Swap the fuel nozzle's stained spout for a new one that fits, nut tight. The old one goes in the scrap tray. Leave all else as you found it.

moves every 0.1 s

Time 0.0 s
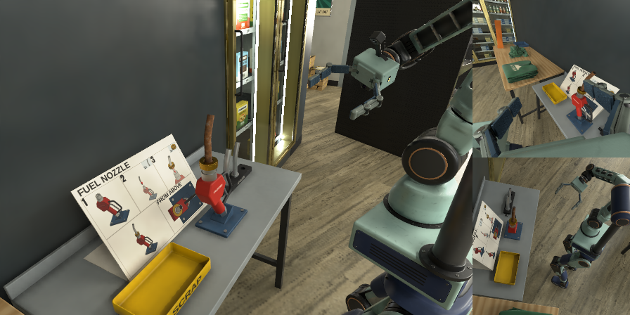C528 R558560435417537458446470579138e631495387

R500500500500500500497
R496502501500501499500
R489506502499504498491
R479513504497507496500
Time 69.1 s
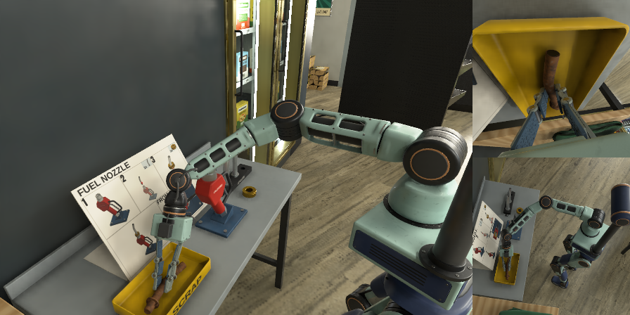C528 R450676393485583446597500474020e538582453

R500500500
hold
hold
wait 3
R500500500500500500526
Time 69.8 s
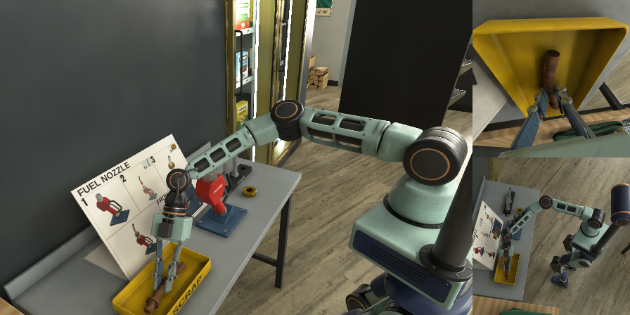C528 R450676393485583446597500474020e538582453

hold
hold
hold
hold
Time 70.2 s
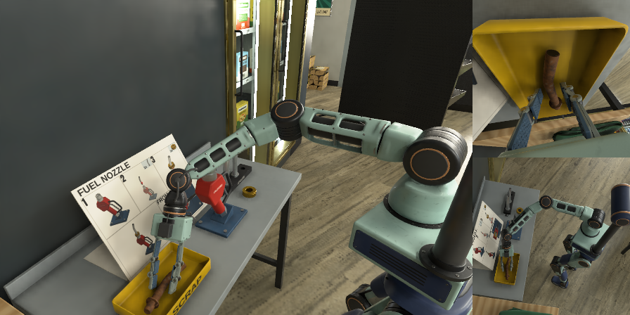C528 R450676393485583446597500474046e538582453

R500496500
R500488500
R502476501502499500500
R505465502505497501500
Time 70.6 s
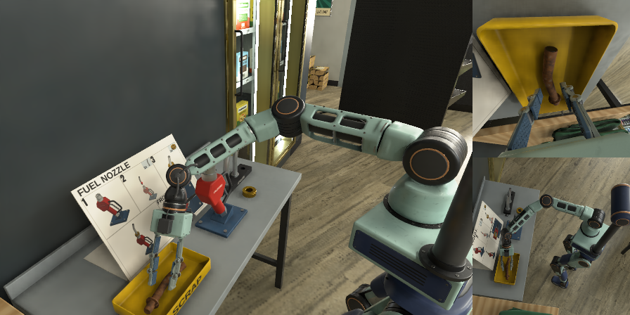C528 R450671393485584447597501474046e538578454

R511459504512493504500
R519460507521489507500
R524461509526486509500
R526461509528484509500
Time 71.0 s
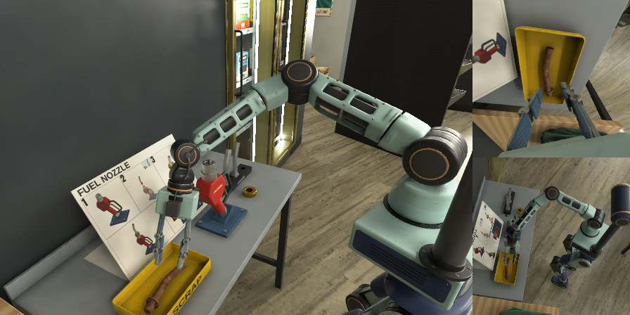C528 R458653396482594469598516491046e543550450

R525462510528484508500
R526462511528485508500
R529465517529484509500
R534469525528483509500
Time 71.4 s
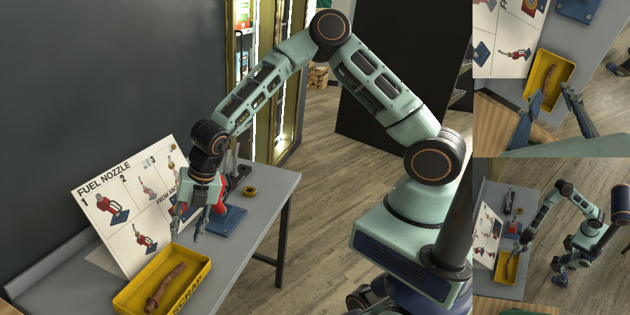C528 R469637401471596505593527523046e553521435

R538476533525483508500
R541485543522484507500
R542496549518486506500e538473486
R540505550512489504505e531483497
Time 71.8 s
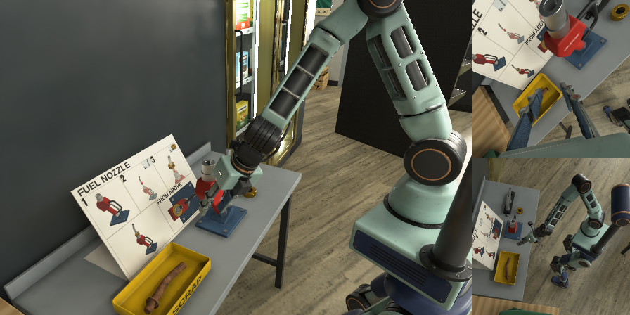C528 R487630419456586526581525553046e571504424

R538513551508491502500e524491508
R537517551505492499500e520498519
R535520552503492498497e519504529
R531519552502492498500e519508535
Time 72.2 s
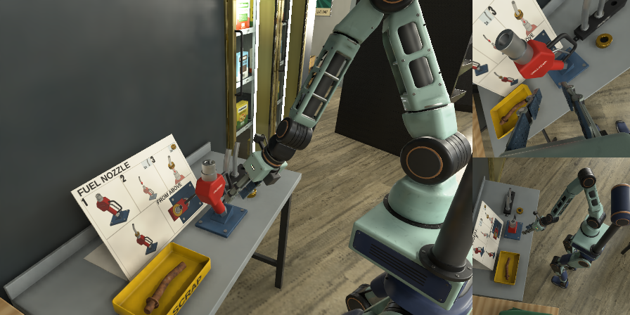C528 R503637442452583527573521565051e581503432

R527519553502492499500e523513544
R522517554504492502500e529521552
R517516557507492505500e534528555
R512514557509493507500e535533551
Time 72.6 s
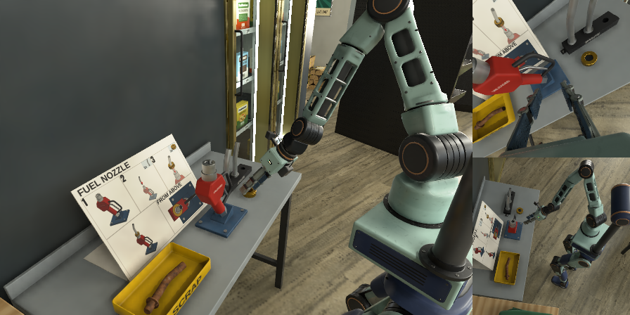C528 R513645466447581526564518575048e593511453

R507514559510494507500
R502513558510495506500
R498511557509495505500
R495511557509495505500
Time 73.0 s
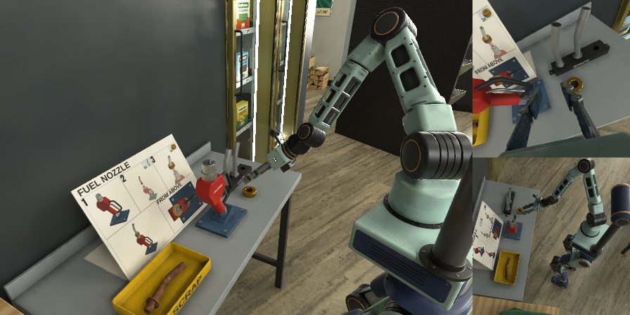C528 R515651491438572531556513582048e606527471

R493510556509495505500
R490509556510496504500e515537522
R490508551509496504500e511534518
R491507545508496504500
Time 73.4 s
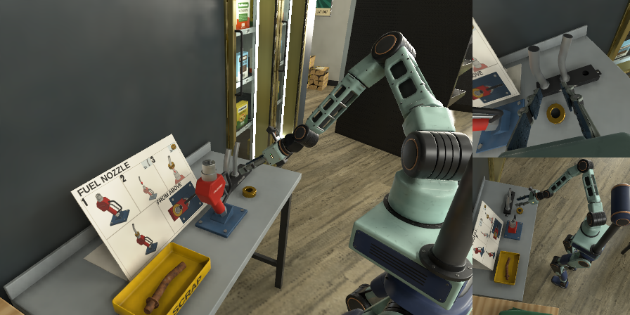C528 R511655515431563535549504587048e614542481

R493505535506497503500
R494503524504499502500
R496501513503500502500
hold
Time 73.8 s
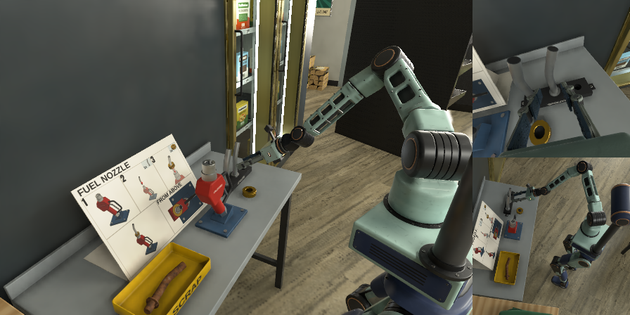C528 R509657526428559537546500589048e617552484

hold
R499500499
hold
hold
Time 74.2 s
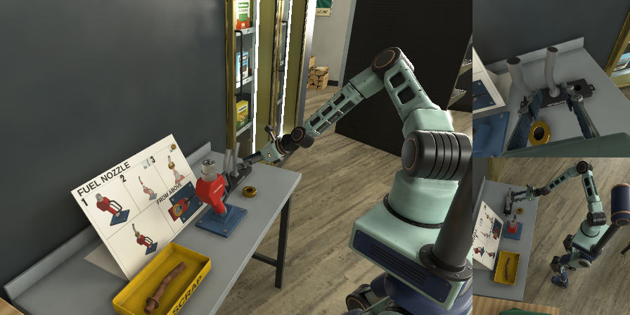C528 R509657526428558538546500589048e618552484

R495505503500499500503
R489511506500499500495
R485516508
R484517509500500500490
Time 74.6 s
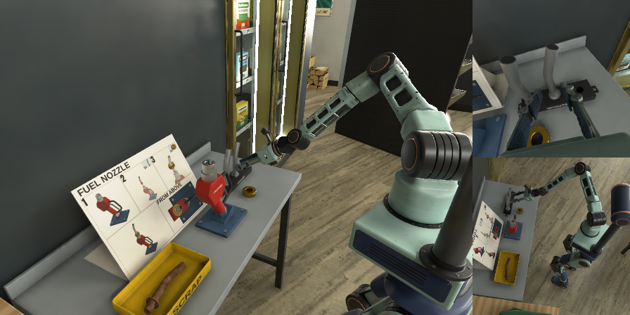C528 R505661529428558537545500589043e615557486

R486516509
R489512507
R494506503
hold
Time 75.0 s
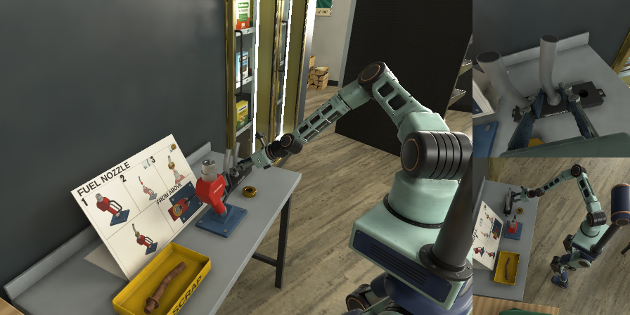C528 R500667531427558537545500589041e610563488

hold
R500500500500500499466
hold
R500500500500500500500
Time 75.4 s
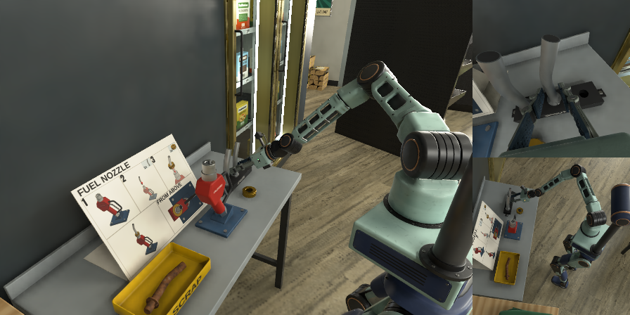C528 R500667531428559537545500589033e610562488

hold
hold
hold
hold
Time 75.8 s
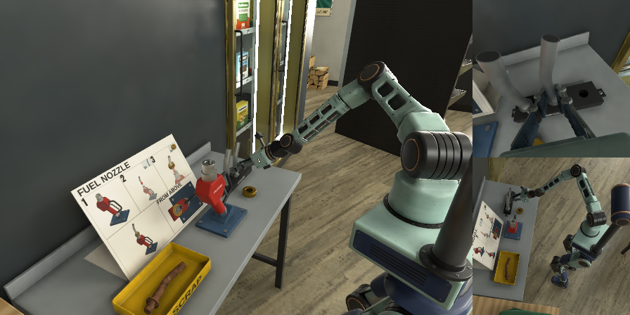C528 R500667531428558537545500589019e610563488

hold
R500492500
R500483500
R501473500
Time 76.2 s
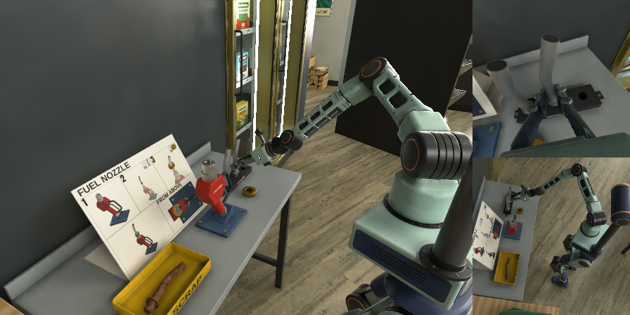C528 R501662531428559537545500589019e610560487

R502467500500501500500
R505458501500503500500e499459485
R508448501500504500500e500450479
R510440499500505500500e502445473
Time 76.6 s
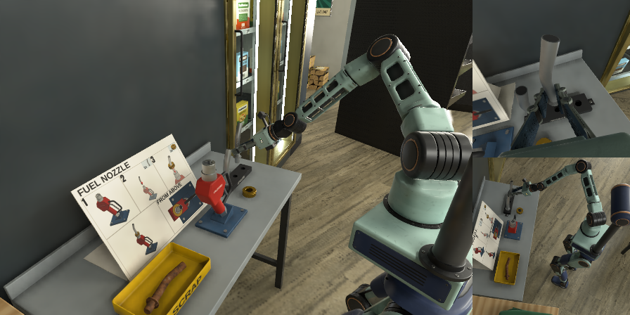C528 R503642532430558541550500587019e611543481

R510437495500505500500e502444467
R504439484500504500500e499446461
R497442472e495449457
R490450460e490454455
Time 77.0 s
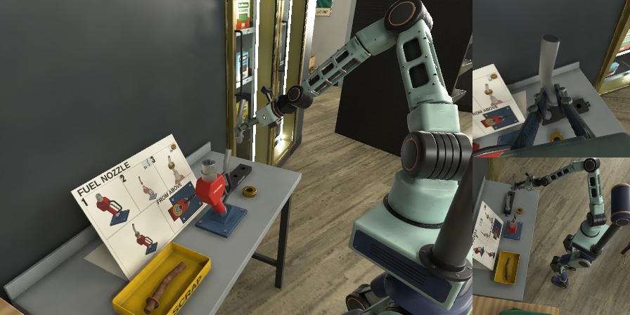C528 R504615523432558544554500584019e611519464

R485457452500499500500e489460454
R482465447500497500500e489467456
R480468444500496500500e491473457
R478471442500496500500
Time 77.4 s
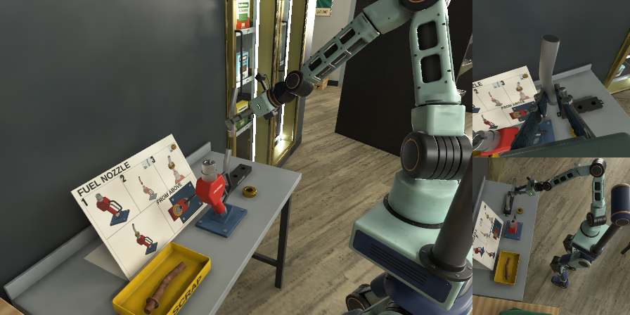C528 R497600500430558542551500586019e606503444

R478474442500496500500
R478475442500496500500
R479476443500496501500
R480482444500497501500
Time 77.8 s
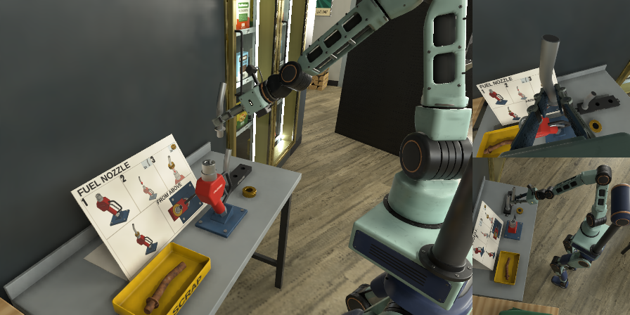C528 R487589475427557538546500589019e602495424

R482489447500498500500
R485497453
R488502458500499500500
R492504469500499500500
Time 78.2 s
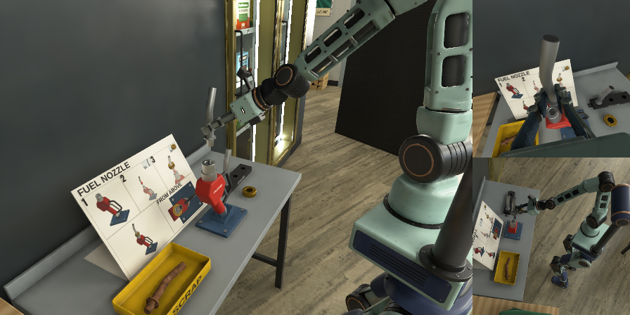C528 R481588455427557537545500589019e599493411

R495503481
R497501490
hold
hold
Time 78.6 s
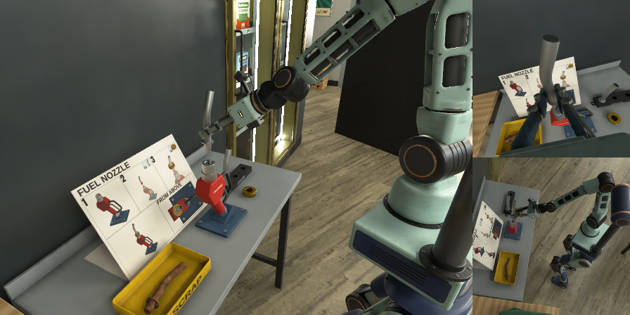C528 R480589451427557537545500589019e598493410

hold
R500505500
R500510500
R500515500
